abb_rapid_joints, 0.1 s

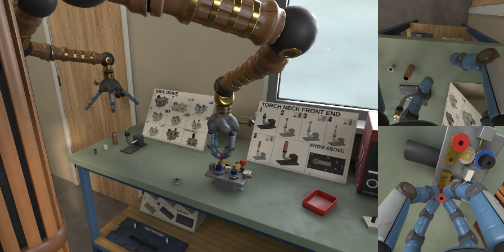R joints 34 78 -120 100 72 -63 -100, 604 -109 118, -1 0 -100, -99 12 1, 16, tips 0 -17 178, 19 0 178, 1 19 178, -17 0 179. L joints 101 70 -106 102 67 -79 -103, 451 655 168, 0 0 -100, 32 95 0, 50, tips 0 35 179, 146 0 157, 0 -35 179, -146 0 158. Torso joints 582. Base. Camera -91 -793 606, 57 74 -35, 79 -61 -1
T_ROB_R: MoveAbsJ [33.7,78.0,-119.6,99.6,71.7,-63.5,-99.9], vmax, fine, tool0;
T_ROB_R: g_MoveTo 16.3;
T_ROB_R: Set_thumb [0.0,-17.3,178.4];
T_ROB_R: Set_index [18.6,-0.3,178.3];
T_ROB_R: Set_middle [0.6,18.7,178.3];
T_ROB_R: Set_ring [-17.5,0.2,178.8];
T_ROB_L: MoveAbsJ [100.7,69.8,-105.9,101.5,66.8,-79.2,-102.5], vmax, fine, tool0;
T_ROB_L: g_MoveTo 50.4;
T_ROB_L: Set_thumb [0.0,34.9,179.2];
T_ROB_L: Set_index [146.2,0.0,157.5];
T_ROB_L: Set_middle [0.0,-35.1,178.6];
T_ROB_L: Set_ring [-145.6,0.0,157.7];
Set_torso [582.3];
Set_base [0.0,0.0,0.0];

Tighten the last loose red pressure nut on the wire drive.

T_ROB_R: MoveAbsJ [35.1,75.3,-117.1,99.8,69.0,-66.8,-76.6], vmax, fine, tool0;
T_ROB_R: g_MoveTo 1.7;
T_ROB_R: Set_thumb [0.0,-0.3,168.4];
T_ROB_R: Set_index [-5.4,0.7,163.3];
T_ROB_R: Set_middle [-1.4,-6.3,163.3];
T_ROB_R: Set_ring [8.5,0.2,162.8];
T_ROB_L: g_MoveTo 50.1;
T_ROB_L: Set_thumb [0.0,34.9,178.6];
T_ROB_L: Set_index [145.4,0.0,157.4];
T_ROB_L: Set_middle [0.4,-35.6,179.3];
T_ROB_L: Set_ring [-145.5,0.0,157.8];
Set_base [0.1,-0.1,0.0];
